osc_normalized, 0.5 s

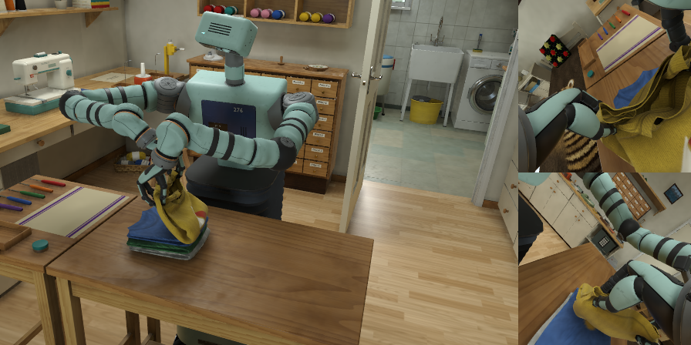R 425 -51 172, 0 23 -97, -1 97 23, 1, tips 11 28 105, 14 41 105, 4 43 106. L 563 -39 158, -6 23 -97, -24 94 24, 0, tips 11 -28 105, 22 -39 104, 4 -41 106. Base. Camera 1472 443 689, -89 -22 -40, -26 96 5

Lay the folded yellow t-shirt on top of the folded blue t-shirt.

[0.016, -0.144, -0.174, 0.115, 0.007, 0.019, 1.00, 0.000, 0.000, 0.000, 0.000, 0.000, 0.000, 0.000, 0.000, 0.000, 0.021, -0.146, -0.142, 0.116, 0.038, 0.153, 1.00, 0.000, 0.000, 0.000, 0.000, 0.000, 0.000, 0.000, 0.000, 0.000, 0.000, 0.000, 0.000]
